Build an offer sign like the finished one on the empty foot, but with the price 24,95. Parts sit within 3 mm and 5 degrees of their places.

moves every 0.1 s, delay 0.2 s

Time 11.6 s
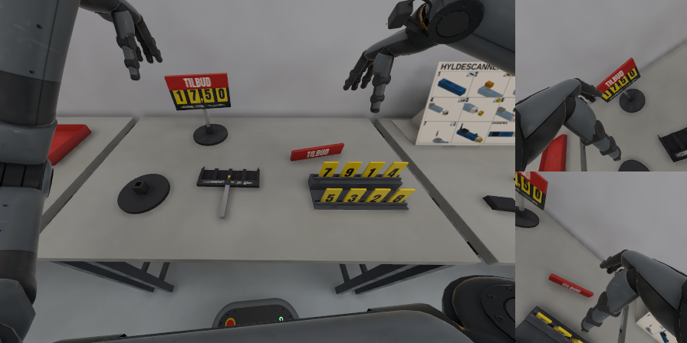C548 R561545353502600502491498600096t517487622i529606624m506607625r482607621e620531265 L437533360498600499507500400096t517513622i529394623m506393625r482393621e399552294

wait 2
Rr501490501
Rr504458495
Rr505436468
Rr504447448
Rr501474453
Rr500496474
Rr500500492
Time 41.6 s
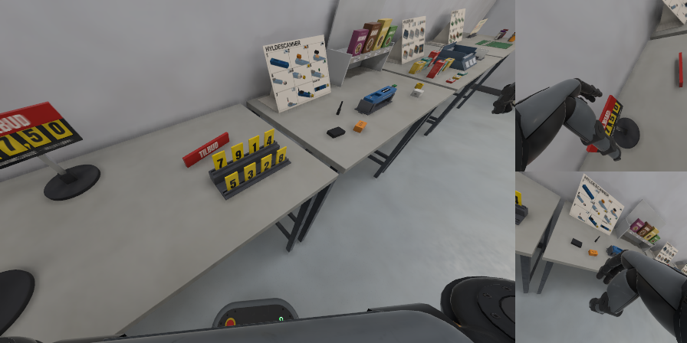C548 R636546333503600502482499598040t516518623i526575625m506575624r487540566e613511228 L363524325498600499507499400096t517513622i529394623m506393625r482393621e372537240

B498500427
L500500500 B498500431
B498500436
L500500499 B498500443
L499500499 B498500450
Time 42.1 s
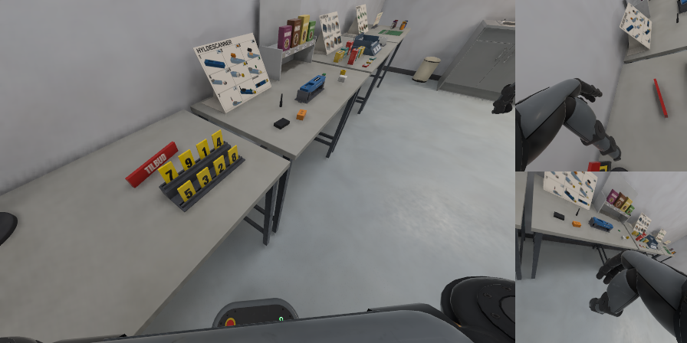C548 R636546333503600502482499598040t516518623i526575625m506575624r487540566e613511228 L363523325498600499507499400096t517513622i529394623m506393625r482393621e372537241

R499499500 L499500499 B499500457
B499500464
R499500501 L499501500 B499500473
B499500482
R499500500 L499500499 B500500490
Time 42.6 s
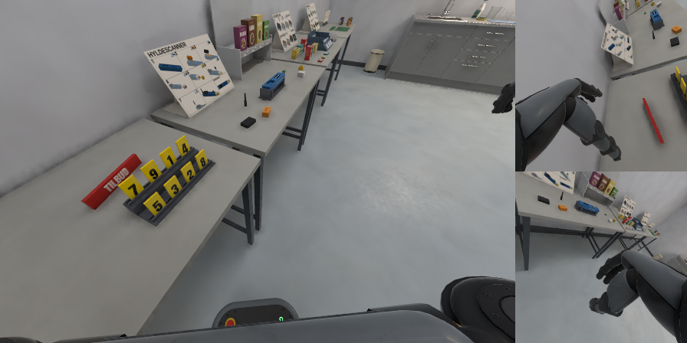C548 R636546333503600502482499598040t516518623i526575625m506575624r487540566e613511228 L363523325498600499508499400096t517513622i529394623m506393625r482393621e372537241

R498500501500499500500 L499500499 B497500497
B488500500
R500499499 B475500501
B462500500
B452500499
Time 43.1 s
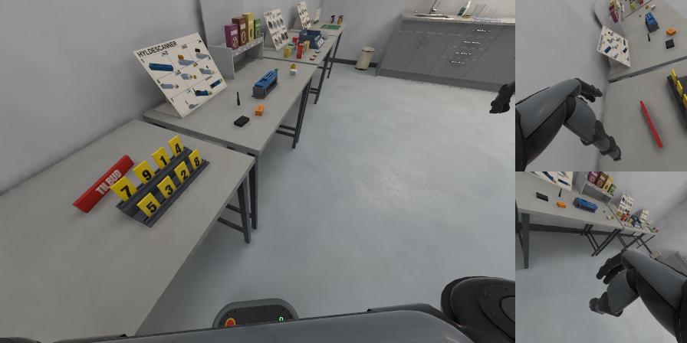C548 R636546333503600501481499598040t516518623i526575625m506575624r487540566e613511227 L363524324498600499507499400096t517513622i529394623m506393625r482393621e372537239

B445500499
L500499498 B441500499
B440500499
B444500499
B451500500
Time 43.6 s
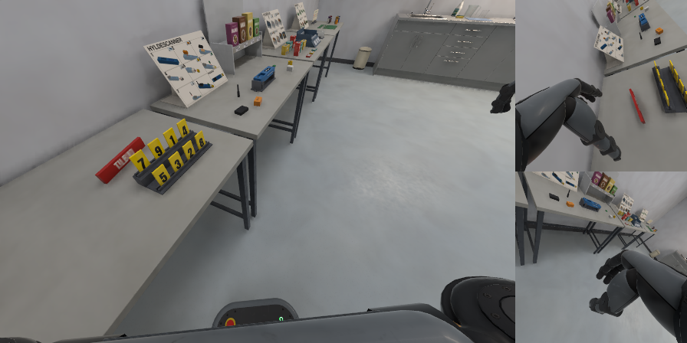C548 R636546333503600502481499598040t516518623i526575625m506575624r487540566e613512229 L363523324498600499507499400096t517513622i529394623m506393625r482393621e372538241

B461500500
B473500500
B487500500
B497500503
B501500510
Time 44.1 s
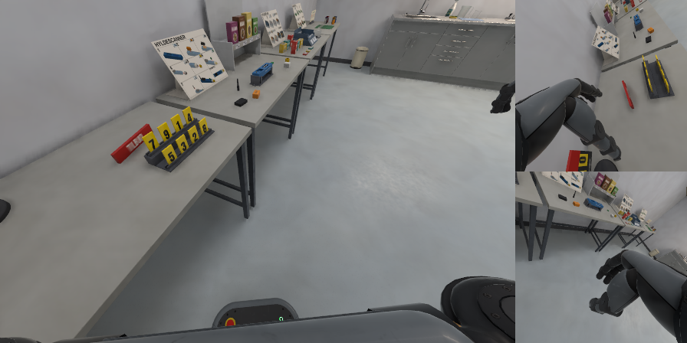C547 R636546333503600502481498598040t516518623i526575625m506575624r487540566e613512230 L363523324498600500507500400096t517513622i529394623m506393625r482393621e372538242

B500500519
B499500528
R499498498 L498499496 B499500536
R499499500 B499500543
R499501502 B499500549
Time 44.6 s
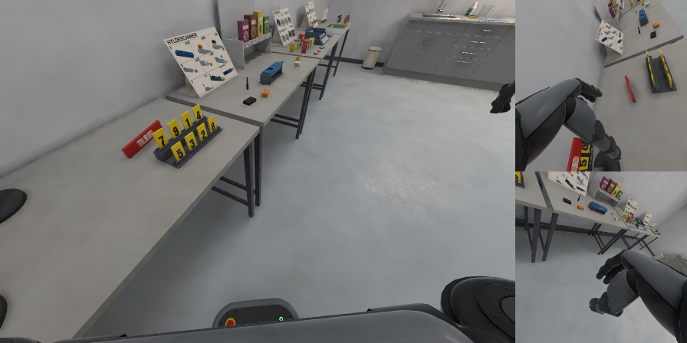C548 R636546333502600502481498598040t516518623i526575625m506575624r487540566e613512229 L363523324498600500507500400096t517513622i529394623m506393625r482393621e372538241

B499500555
L500500499 B498500561
R499499499 L499499498 B498500566
B498500571
B498500575
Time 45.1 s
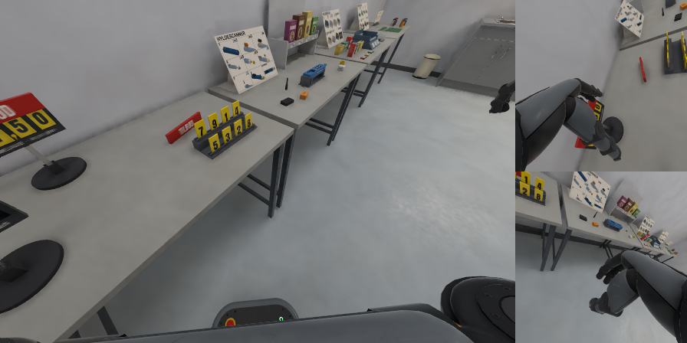C548 R635546333502600502481499598040t516518623i526575625m506575624r487540566e613512229 L362524324498600499507499400096t517513622i529394623m506393625r482393621e372538241

R500500501 L500500500 B498500579
B498500581
B498500583
B497500583
R500500500 B497500582
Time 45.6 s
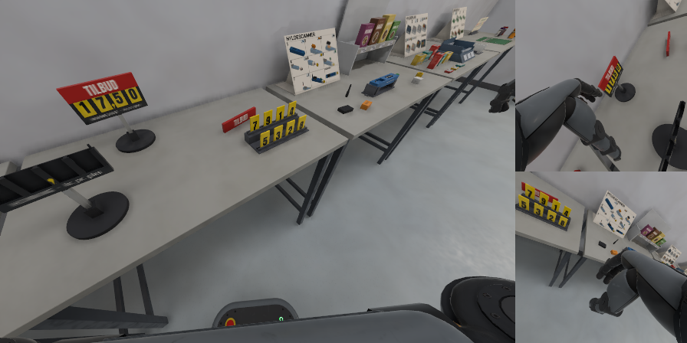C548 R635546334503600502481499598040t516518623i526575625m506575624r487540566e613512229 L362523324498600499507500400096t517513622i529394623m506393625r482393621e372538241

B498500581
B498500578
B498500575
B498500572
B498500567
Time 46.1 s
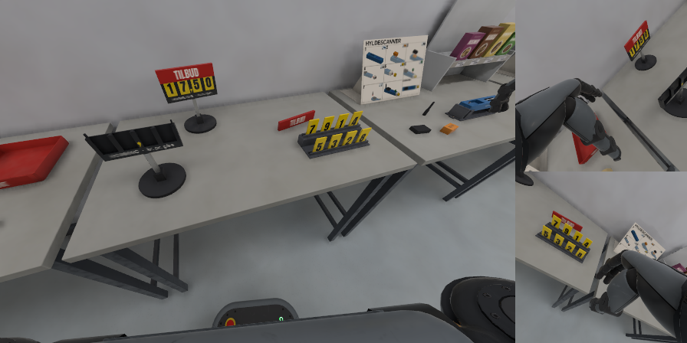C548 R635546334503600502481499598040t516518623i526575625m506575624r487540566e613512229 L362523324498600499507500400096t517513622i529394623m506393625r482393621e372538241

R500500499 B498500561
L501500500 B498500555
R501500499 B499500549
B499500542
B499500534
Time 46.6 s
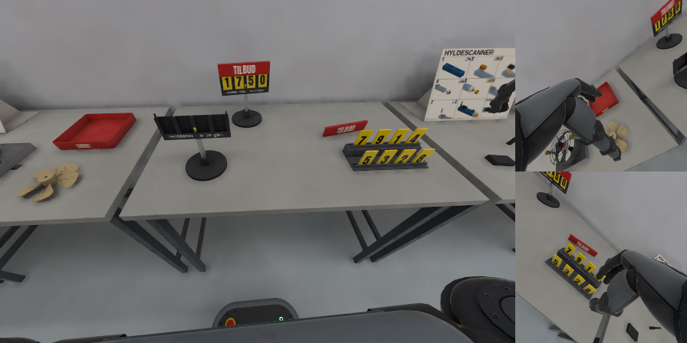C548 R635546333503600502481499598040t516518623i526575625m506575624r487540566e613512229 L362523324498600500507500400096t517513622i529394623m506393625r482393621e372538241

L501500501 B499500526
R501500499 B499500518
R502500499 L501499501 B500500509
hold
hold
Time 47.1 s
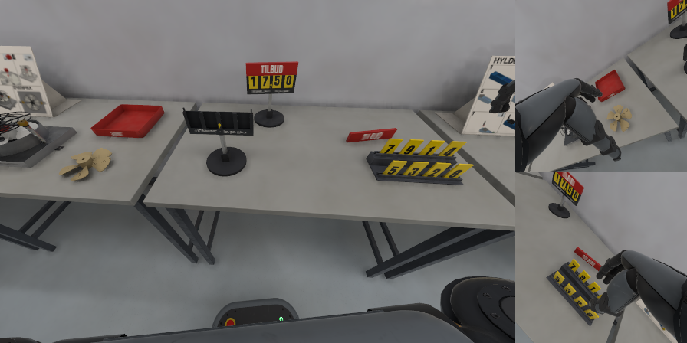C548 R636546333503600502481499598040t516518623i526575625m506575624r487540566e613512229 L363523324498600499507500400096t517513622i529394623m506393625r482393621e372538241

hold
hold
hold
hold
hold
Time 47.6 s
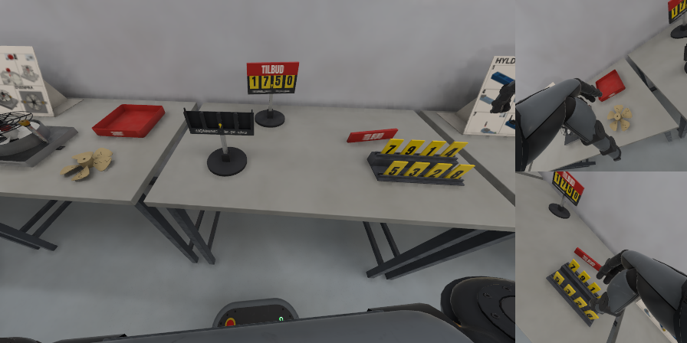C548 R636546333503600502481499598040t516518623i526575625m506575624r487540566e613512229 L363523324498600499507500400096t517513622i529394623m506393625r482393621e372537241

R501503501500501500500t500505500i499494499m500496500
R502506502
R503511503500502500500i499494500m500496500
R504516504500504500500t500504500m500496500
R506522505500505500500t500502500i500499500m500499500
R507526505500505500500t501513497i500494498m500494498r500500498
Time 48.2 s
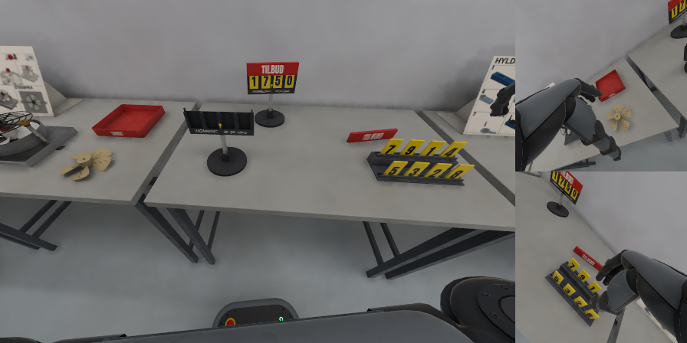C548 R637550334503600502484499599031t517523623i526569625m506571624r487540566e613512229 L363523324498600499507500400096t517513622i529394623m506393625r482393621e372537241

R506527508500506500500t501500500i500499500m500500501r500500501
R506528511500506500500t501510498i500494499m500495499r500500499
R506530511501506500500t500496501i500502501m500501501r500500501
R507531510501507500500
R507530510500507500500i500504501
